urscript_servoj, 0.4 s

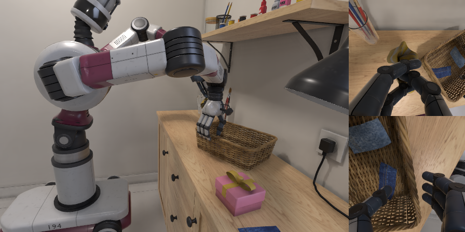R joints 119 27 66 87 105 75 35, 618 -142 97, 0 -1 -100, -94 -34 0, 55, tips 0 -37 145, 23 36 147, 0 36 147, -23 36 147. L joints 148 17 35 91 -55 -35 132, 704 115 218, 45 -18 -87, -15 -98 12, 0, tips 0 -7 140, 23 15 139, 0 -19 153, -23 15 139. Torso joints 148. Camera 289 -844 391, 22 93 -28, 98 -22 3
servoj([2.0813, 0.4785, 1.1490, 1.5226, 1.8403, 1.3117, 0.6055]) # right
rq_move(143) # right
set_thumb([0.000, -0.037, 0.145]) # right
set_index([0.023, 0.036, 0.147]) # right
set_middle([0.000, 0.036, 0.147]) # right
set_ring([-0.023, 0.036, 0.147]) # right
servoj([2.5858, 0.2982, 0.6178, 1.5847, -0.9613, -0.6148, 2.2971]) # left
rq_move(255) # left
set_thumb([0.000, -0.007, 0.140]) # left
set_index([0.023, 0.015, 0.139]) # left
set_middle([0.000, -0.019, 0.153]) # left
set_ring([-0.023, 0.015, 0.139]) # left
set_torso([0.148])

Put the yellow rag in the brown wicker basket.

servoj([2.0454, 0.4788, 1.1433, 1.5192, 1.8176, 1.2835, 0.5056]) # right
set_index([0.023, 0.036, 0.146]) # right
set_middle([0.000, 0.036, 0.146]) # right
set_ring([-0.023, 0.036, 0.146]) # right
set_thumb([0.000, -0.023, 0.127]) # left
set_index([0.023, 0.014, 0.138]) # left
set_middle([0.000, 0.018, 0.136]) # left
set_ring([-0.023, 0.014, 0.139]) # left
